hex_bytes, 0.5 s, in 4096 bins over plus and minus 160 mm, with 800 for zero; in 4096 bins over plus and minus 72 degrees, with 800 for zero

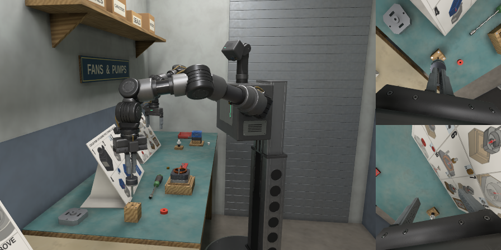R -216 357 1853, -1 100 0, -88 -1 47, 94. L -203 353 1006, 0 100 0, 88 0 48, 8. Base. Camera 1344, 0 19 98, 100 0 0

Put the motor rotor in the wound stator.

80080080080080080025A92FA3168F8007FE7F2FFF800800800
